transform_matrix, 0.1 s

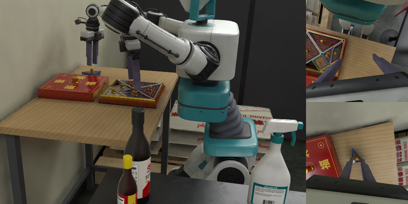R 625 -345 80, 5 -2 -100, -35 -94 0, 32. L 304 80 137, -8 -4 -100, -39 92 -1, 125. Base. Camera 3 1379 562, 16 -92 -36, -98 -18 3
right matrix: 0.937 -0.347 0.050 0.625 -0.346 -0.938 -0.018 -0.345 0.053 -0.001 -0.999 0.080; gripper: 0.032
left matrix: -0.918 -0.388 -0.083 0.304 -0.386 0.922 -0.043 0.080 0.093 -0.007 -0.996 0.137; gripper: 0.125
base: 0.000 0.000 0.000

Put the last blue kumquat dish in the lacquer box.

right matrix: 0.937 -0.346 0.050 0.625 -0.346 -0.938 -0.019 -0.345 0.054 0.000 -0.999 0.080
left matrix: -0.919 -0.388 -0.078 0.294 -0.386 0.922 -0.033 0.116 0.084 0.000 -0.996 0.141; gripper: 0.128
